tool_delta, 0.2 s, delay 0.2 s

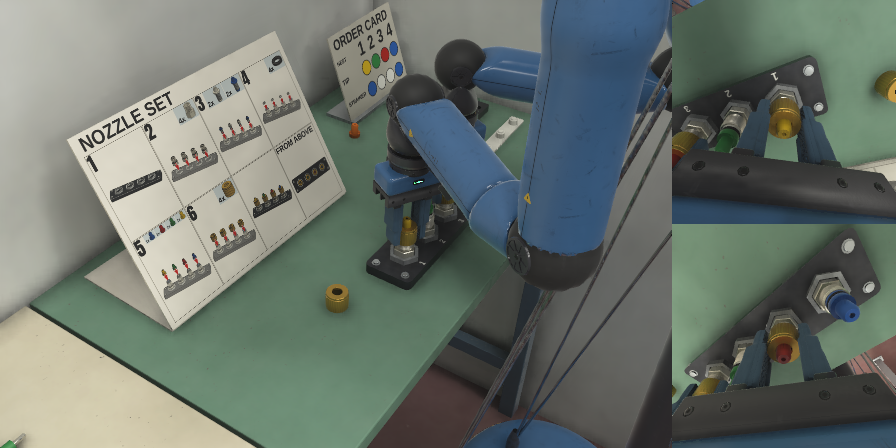R 185 748 1043, 0 100 0, 89 0 45, 33. L 111 748 936, 0 100 0, -91 0 -42, 32. Base. Camera 812, 0 62 79, 100 -1 0

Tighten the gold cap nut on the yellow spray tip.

R500500500500500602491 L500500500500500602492 B500500500
